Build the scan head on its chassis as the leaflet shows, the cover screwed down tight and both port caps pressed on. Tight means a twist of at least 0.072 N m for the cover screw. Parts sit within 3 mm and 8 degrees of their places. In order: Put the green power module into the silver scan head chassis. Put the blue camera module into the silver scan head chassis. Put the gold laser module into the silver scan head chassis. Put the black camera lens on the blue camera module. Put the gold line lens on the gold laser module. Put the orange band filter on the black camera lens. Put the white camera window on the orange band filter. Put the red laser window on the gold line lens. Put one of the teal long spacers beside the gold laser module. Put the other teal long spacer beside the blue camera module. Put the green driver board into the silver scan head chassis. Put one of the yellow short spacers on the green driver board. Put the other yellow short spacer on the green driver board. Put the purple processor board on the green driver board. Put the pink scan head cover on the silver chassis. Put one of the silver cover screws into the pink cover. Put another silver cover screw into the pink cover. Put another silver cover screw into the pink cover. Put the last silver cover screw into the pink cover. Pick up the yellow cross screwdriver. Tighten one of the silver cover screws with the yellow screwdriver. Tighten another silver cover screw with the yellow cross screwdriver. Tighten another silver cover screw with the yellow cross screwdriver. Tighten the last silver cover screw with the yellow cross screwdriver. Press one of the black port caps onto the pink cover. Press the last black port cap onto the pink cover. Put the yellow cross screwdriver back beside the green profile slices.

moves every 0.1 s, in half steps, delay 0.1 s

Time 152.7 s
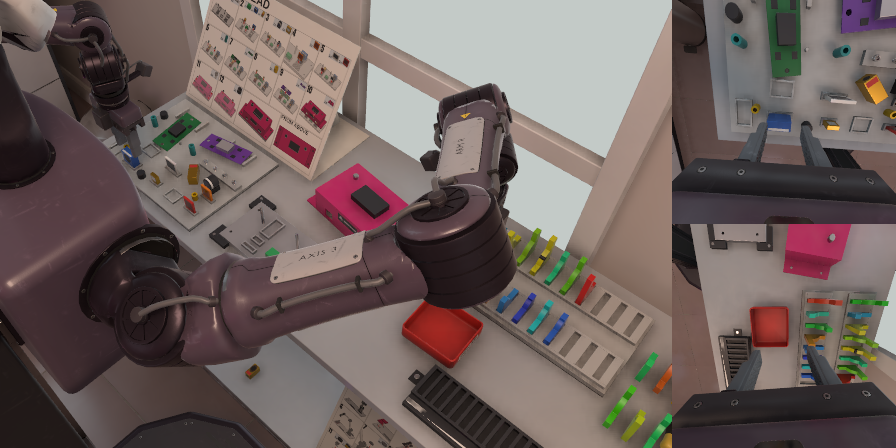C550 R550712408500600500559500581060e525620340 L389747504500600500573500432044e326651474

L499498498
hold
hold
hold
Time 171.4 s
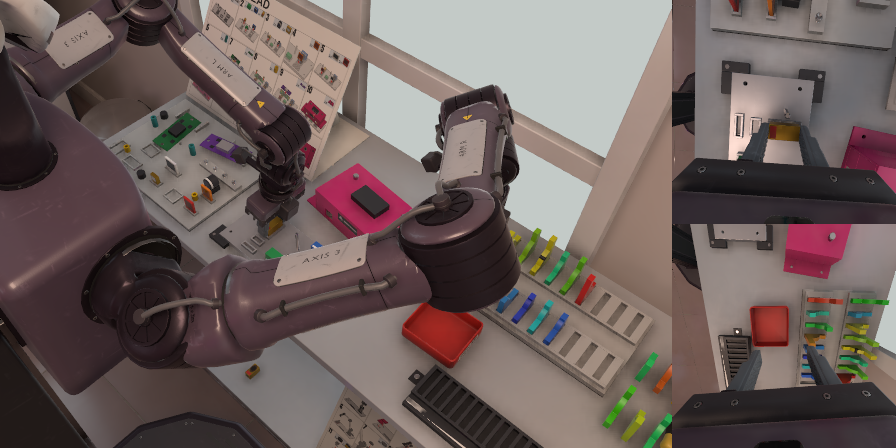C550 R550712407500600500559500581060e525620340 L467754456485598515567500574039e424644474

hold
hold
hold
L496484500
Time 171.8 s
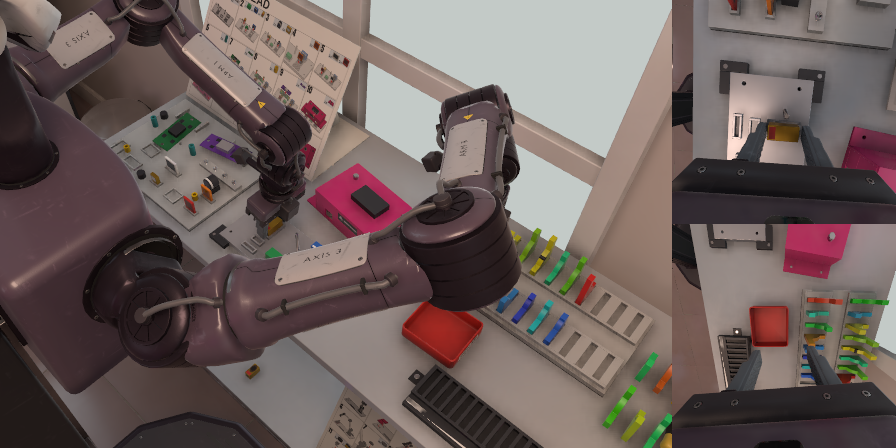C550 R550713407500600500559500581060e525620340 L467755457485598515567499574046e424644474

L495470503500504500500
L487448509498516501500
L475434518496528502500
L463446529495544503500e459448517
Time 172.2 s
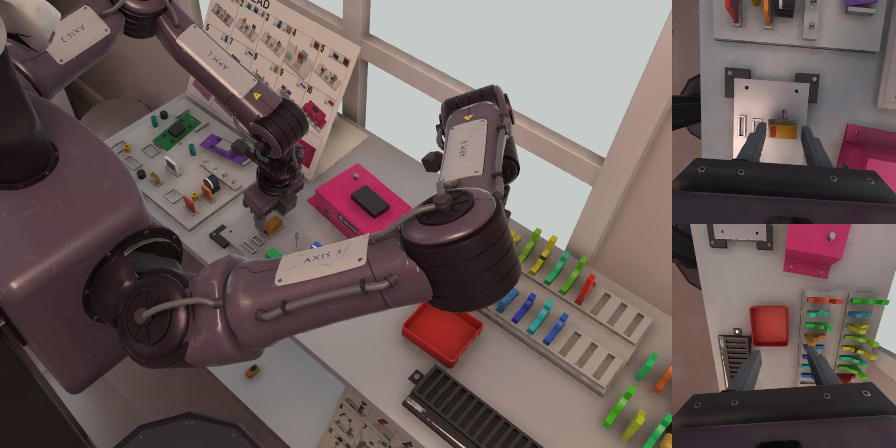C550 R550713407500600500559500581060e525620340 L466748458485598515571500570046e421640475

L454468536494558506494
L451486540491564505500
L452496542491566505500
L452500542492566502500e437490527
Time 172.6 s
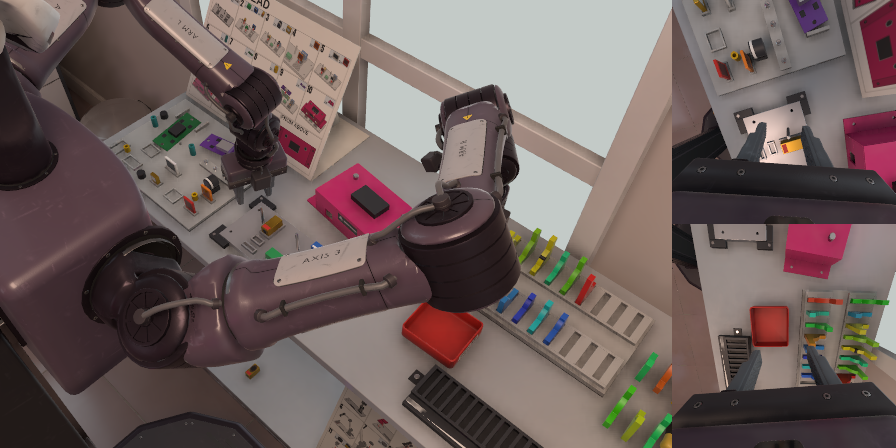C550 R550712407500600500559500581060e525620340 L457740465489598516593505536046e410630480

L451500540491566500500e426504531
L448500539489566501500e416520534
L449500541489566501500e410526530
L451508540488568499500e405540526
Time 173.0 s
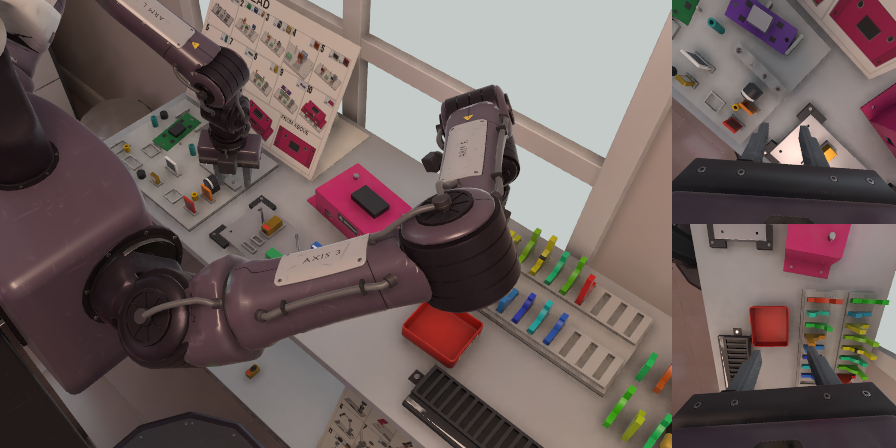C550 R550713407500600500559500581060e525620340 L447740474495599513599507486040e394630487

L452516537488566499500e407552520
L454526533488560499500e427548512
L461532530490552498500e444538505
L476520519493534499500e467526502
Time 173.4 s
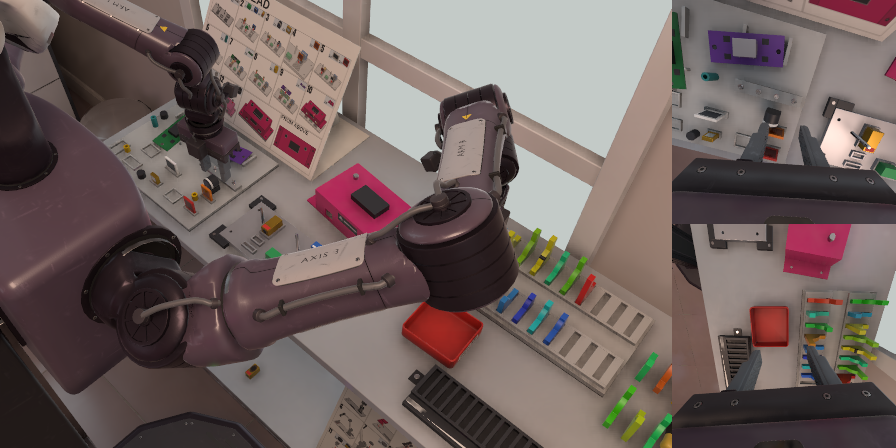C550 R550712407500600500559500581060e525620340 L437744483500600505581503441040e374639492

L486506508497518499500e482516500
Le496506500
hold
L499498498
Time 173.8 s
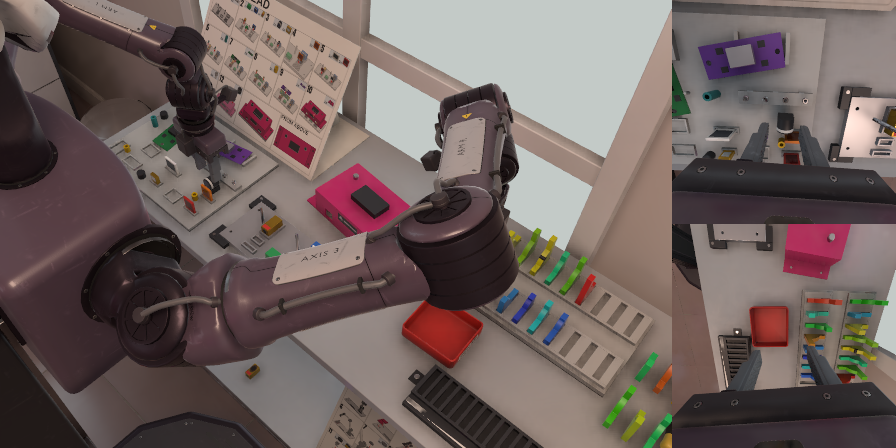C550 R550712408500600500559500581060e525620340 L433747486501600502570500428040e368643492

hold
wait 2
L499498498
L501498497
hold
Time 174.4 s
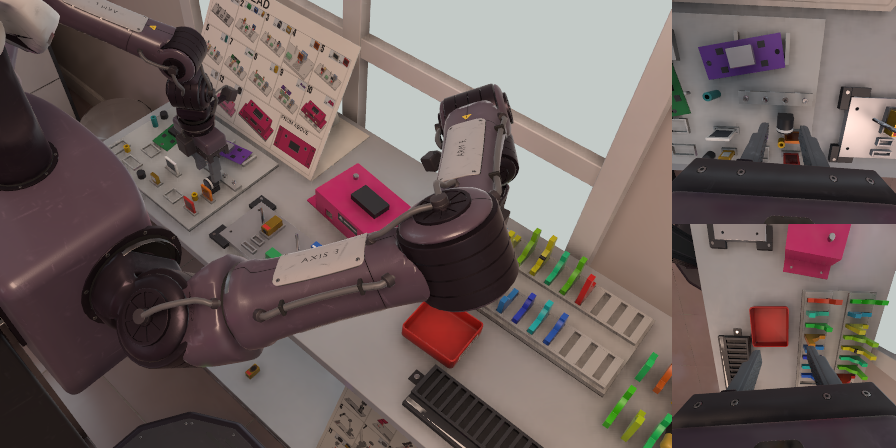C550 R550712407500600500559500581060e525620340 L434747485501600502570501428040e368643492

hold
hold
L496506497496498502500
L495516496
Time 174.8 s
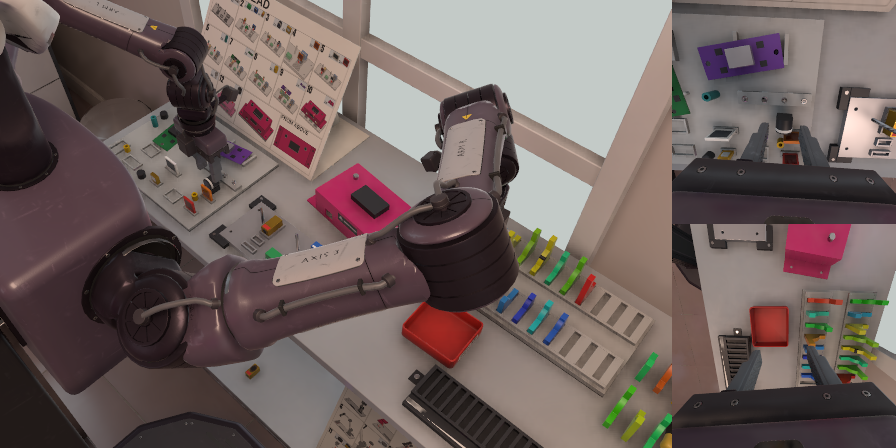C550 R550712407500600500559500581060e525620340 L434747485501600501570501429040e368643492

L498530496498498501500
L498540496
L497534499
L497520499
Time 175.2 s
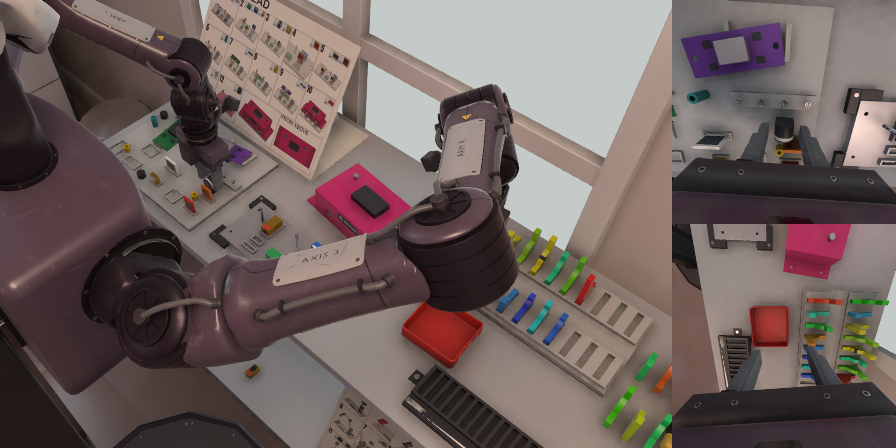C550 R550712407500600500559500581060e525620340 L434754485499600500571500429040e370646492

L497508499
hold
hold
L499498498500500500460
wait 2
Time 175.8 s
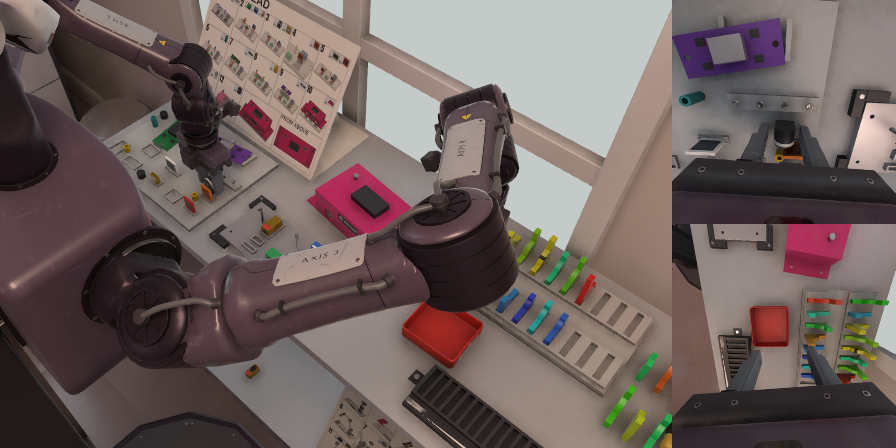C550 R550712407500600500559500581060e525620340 L434756485500600500571500429040e371647492

hold
hold
hold
hold
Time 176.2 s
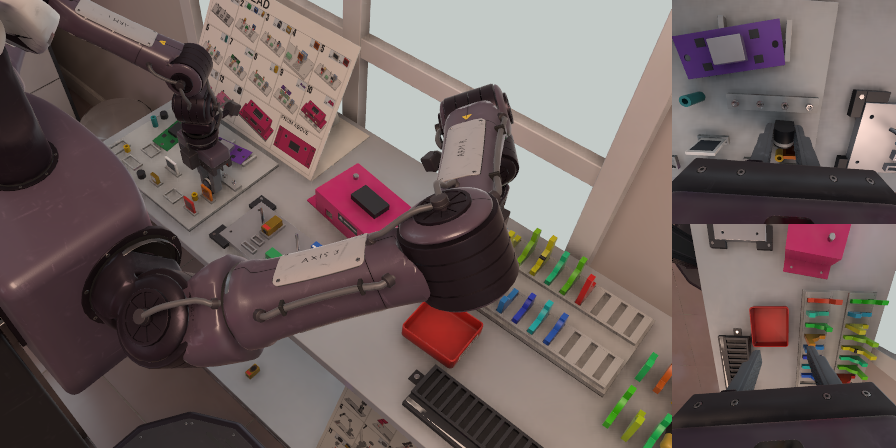C550 R550712407500600500559500581060e525620340 L434756485500600500571500429025e371647492

hold
L499486498
L500466496
L510440485
L525424471
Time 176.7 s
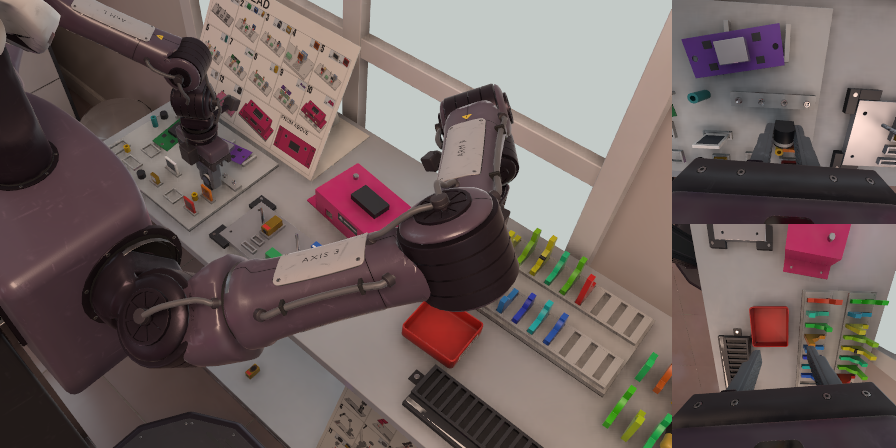C550 R550712407500600500559500581060e525620340 L434751484500600500571500429025e370646492

L550434446
L575456424500498500500e587478497
L590478409e612486490
L595492406500498500500
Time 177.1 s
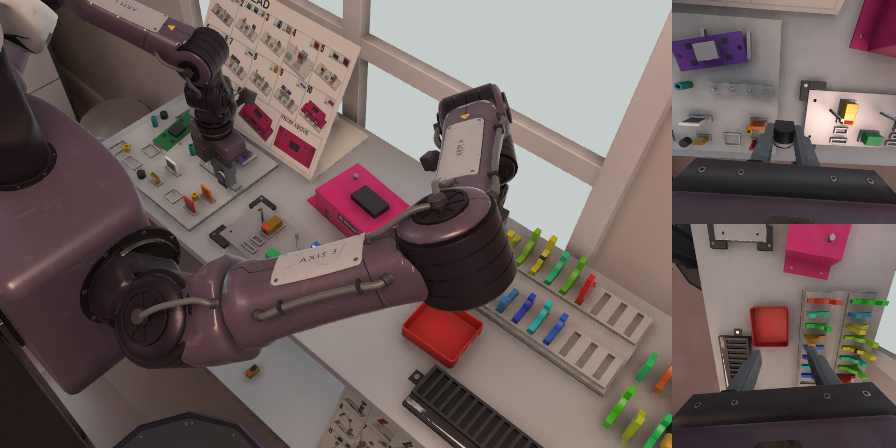C550 R550712407500600500559500581060e525620340 L447739472500600500571500430025e379640492

L593498403500498500500
L591498404
L591500404500498500500e620500445
L588502405e615490432
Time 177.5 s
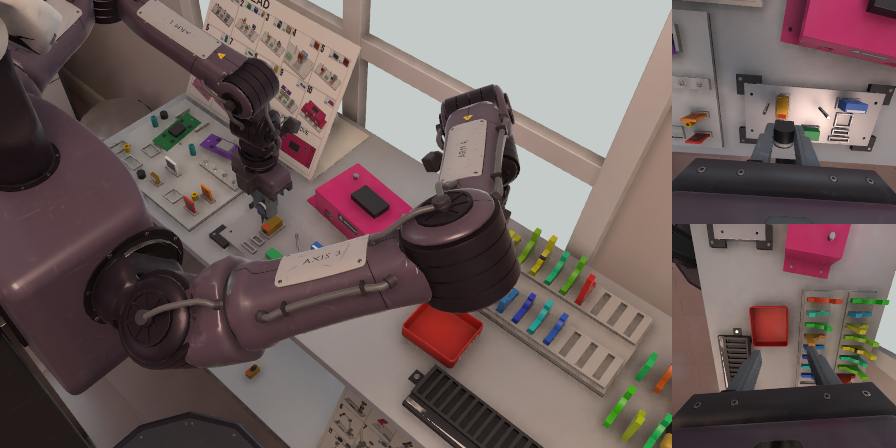C550 R550713407500600500559500581060e525620340 L468739451499600500572501431025e406641485

L580512416501498497500e596504433
L565528431e576522439
L539546459
L515556485
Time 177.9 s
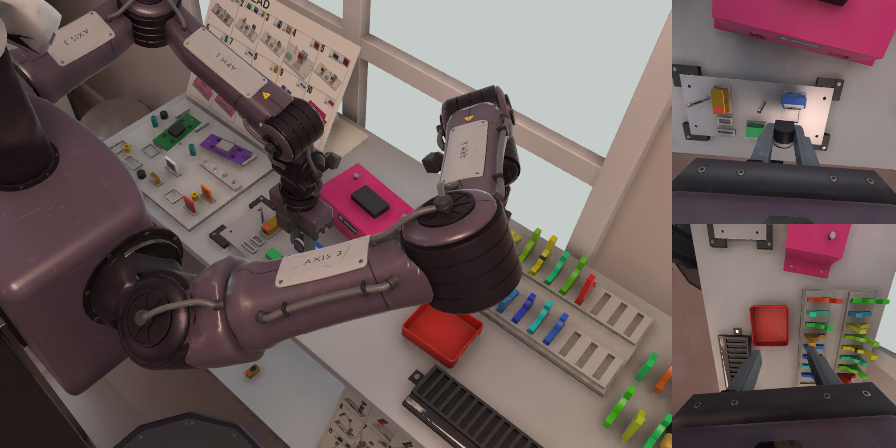C550 R551713407500600501559500581060e525620340 L485743433499600501573501432025e427642471

L501544497
L496526500
L497510499
hold
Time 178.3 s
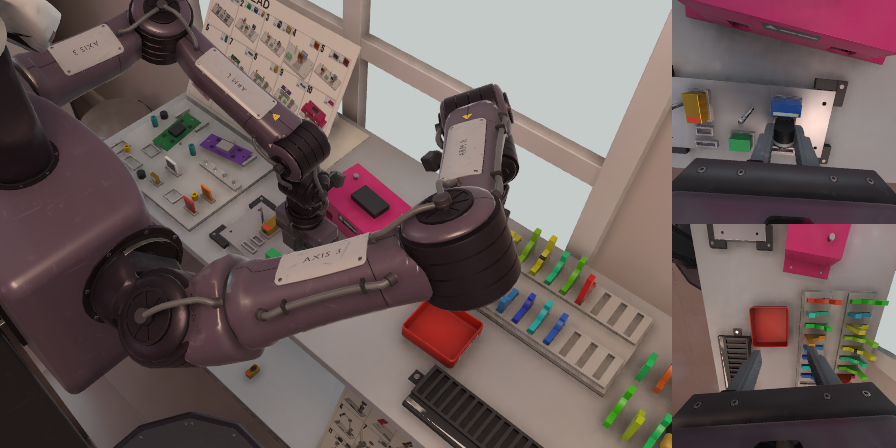C550 R550712408500600500559500581060e525620340 L486752432500600500573500432025e430648468

hold
hold
L496498502
hold
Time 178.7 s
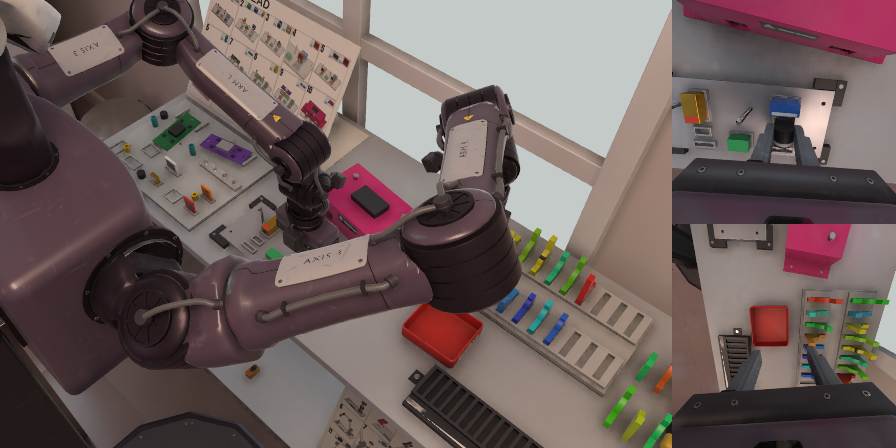C550 R550713407500600500559500581060e525620340 L486752432500600500573500432025e431648468

L495498503
hold
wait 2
L497500499
L496502497
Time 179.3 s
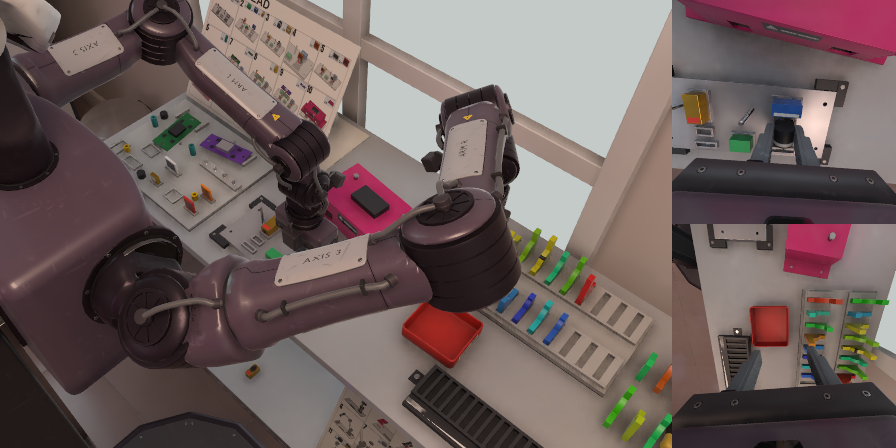C550 R550713407500600500559500581060e525620340 L486752433500600500573500432025e430648468

L496504497
L496504500
L496506500
L497508499
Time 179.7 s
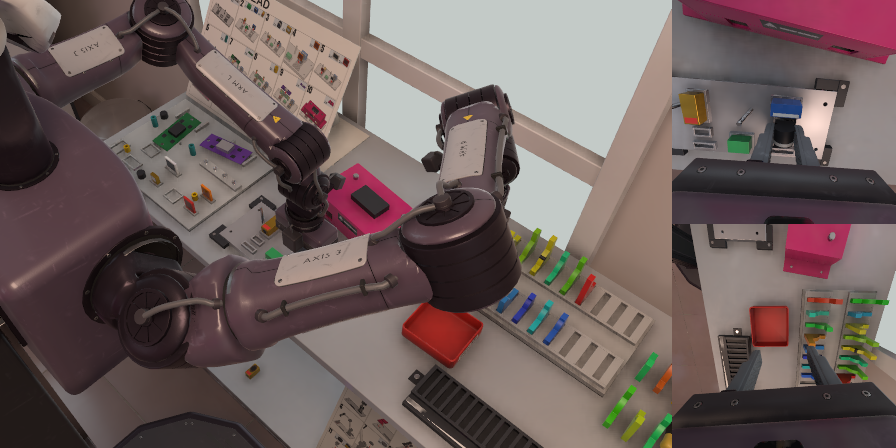C550 R550713407500600500559500581060e525620340 L486753432500600500573500432025e430649468

L497510499
L497508499
hold
L498500501
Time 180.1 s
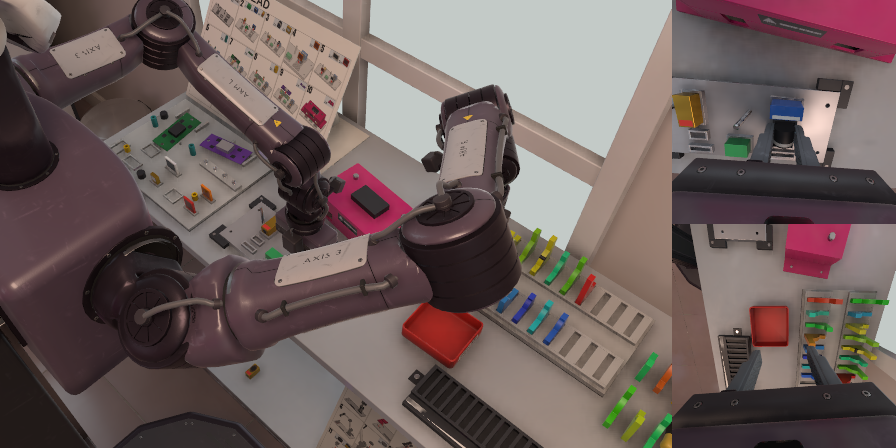C550 R550713407500600500559500581060e525620340 L485755432500600500573500432025e431650468

hold
hold
L497500499500500500510
L497500499500500500508
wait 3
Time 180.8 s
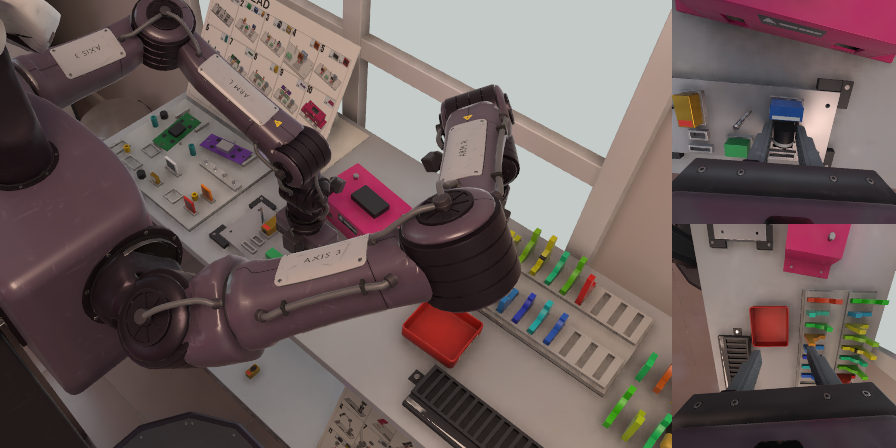C550 R550713407500600500559500581060e525620340 L486755432499600500573501432035e431650468

hold
hold
L496498502
hold
hold
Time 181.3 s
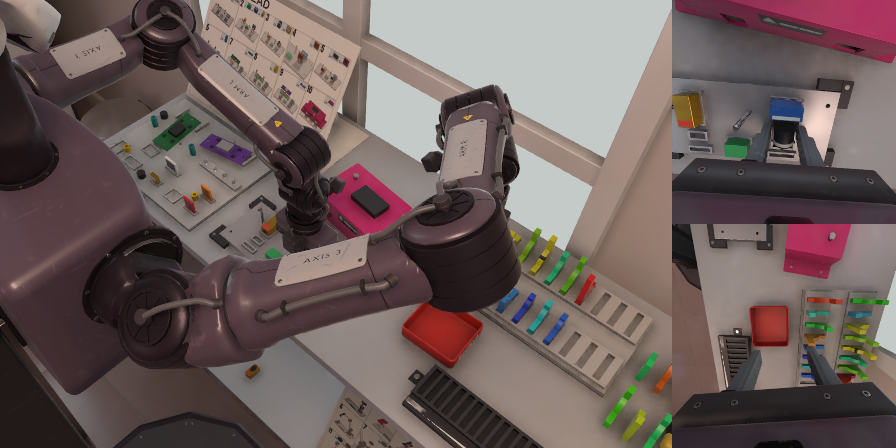C550 R550712407500600500559500581060e525620340 L485755432500600500573500432033e431650468

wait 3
L496500497
hold
hold
L497498499
hold
L497496499
L497484499
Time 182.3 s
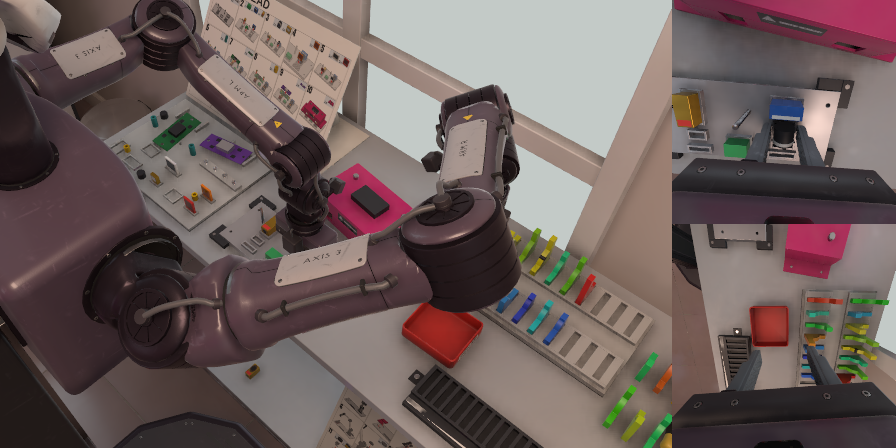C550 R550713407500600500559500581060e525620340 L485755432500600500573500432033e431650468

L496468502
L488448507
L474434514
L447446533
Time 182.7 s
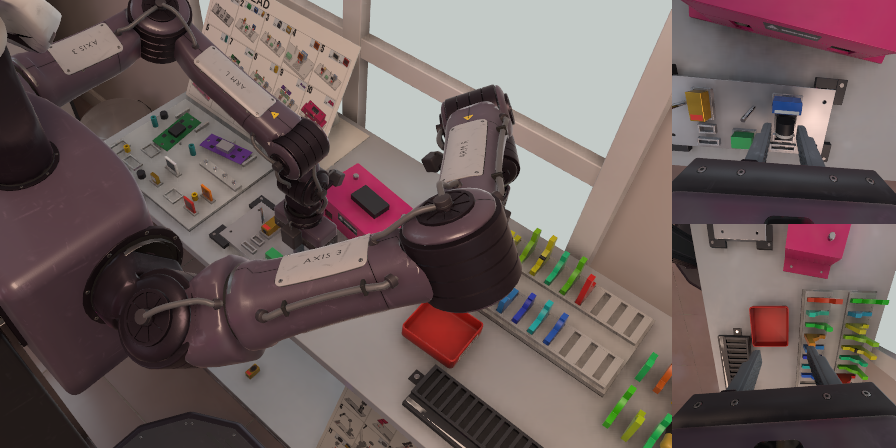C550 R550713407500600500559500581060e525620340 L485749433500600500573500432033e429647469

L420470554500500500495
L403490568e410480562
L392498574e402482555
L389498573
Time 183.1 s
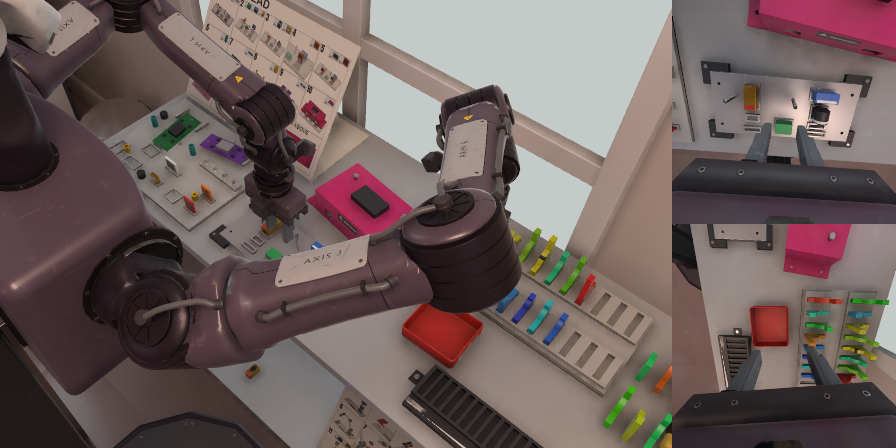C550 R550713407500600500559500581060e525620340 L470741443500600500573500432033e414640481

L391498572
L391498572
L389498573
L390500575500502500500e370496506
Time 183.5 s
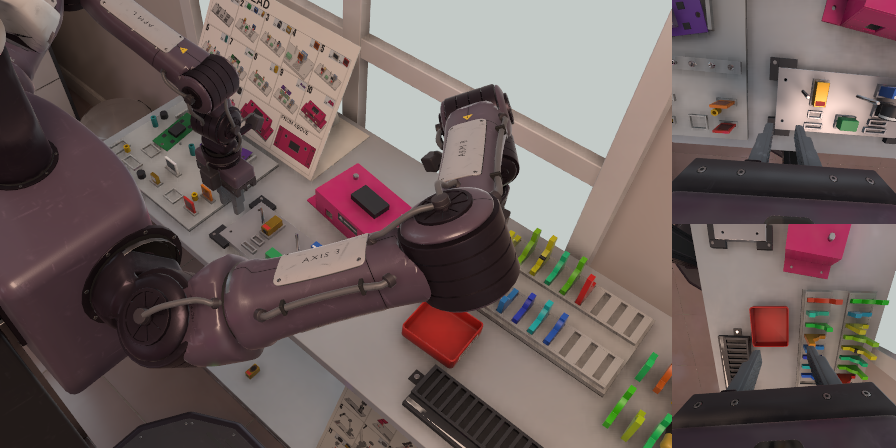C550 R550712407500600500559500581060e525620340 L446741460500600500573500432028e387638490

L390500575
L392504574e368524482
L392512574501500502500e378538472
L399528565e396540467
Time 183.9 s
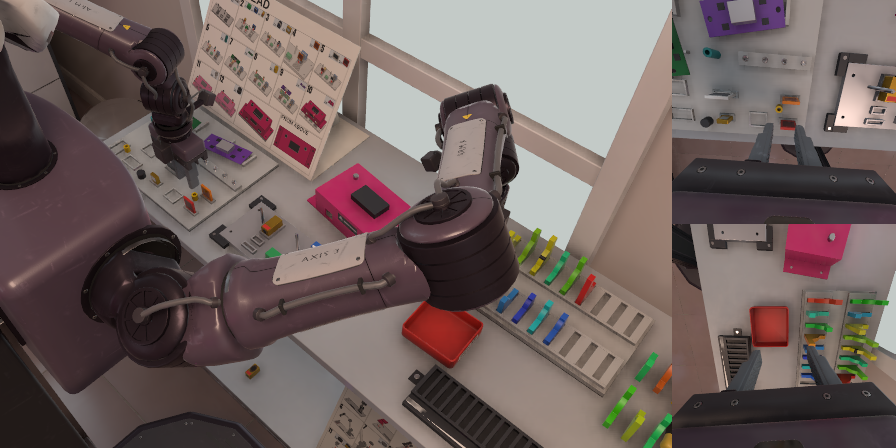C550 R550712407500600500559500581060e525620340 L423741477501600500572499431028e356640489

L415540557e422540469
L443528537
L469510519
L489500506
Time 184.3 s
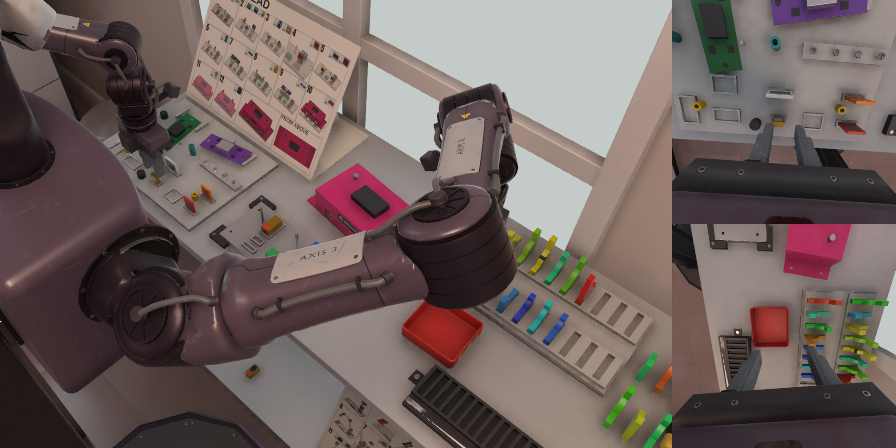C550 R550712408500600500559500581060e525620340 L404748489500600500572500431028e337648482

hold
hold
hold
L499498498
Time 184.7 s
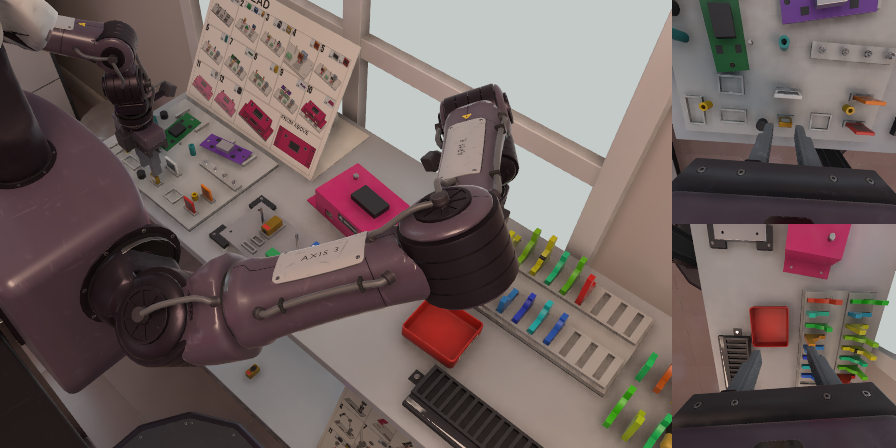C550 R550712407500600500559500581060e525620340 L403748490500600500572500431028e336648482

hold
L501498497
L504498498
hold
L499498498
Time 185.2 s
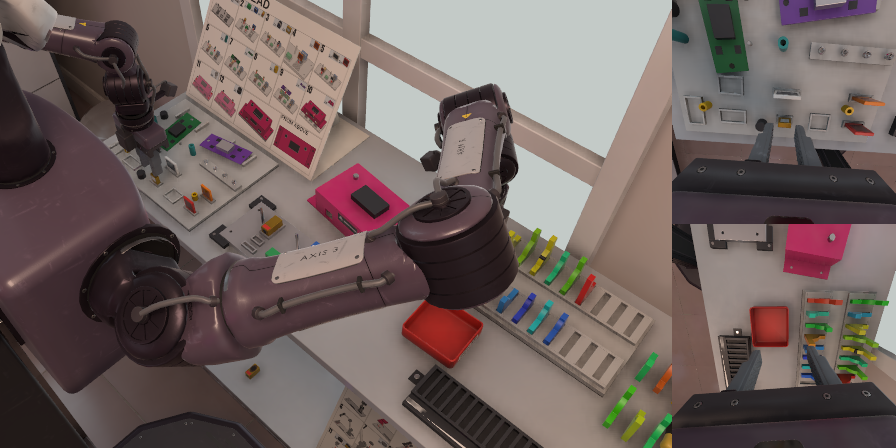C550 R550712407500600500559500581060e525619340 L403748490500600500572500431028e337648482

hold
hold
L498504496
L498512496500498500500
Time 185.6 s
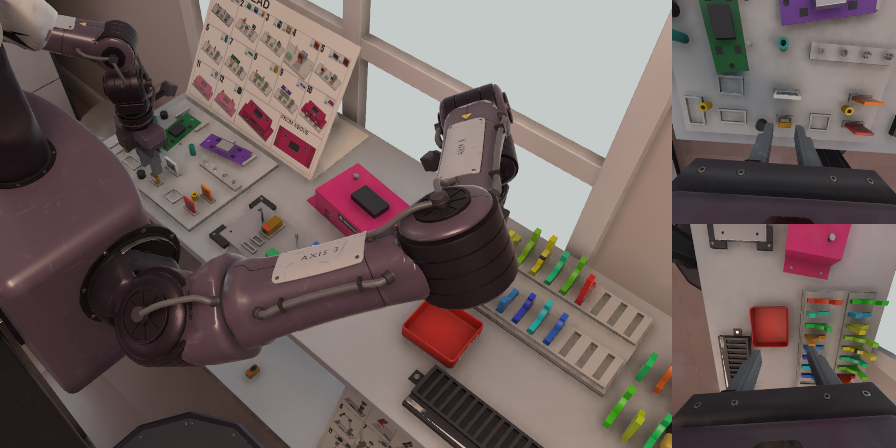C550 R550712407500600500559500581060e525619340 L403748490500600500572500431028e337648482

L498524496
L498534496
L499528498e511510508
L499516498e507510505
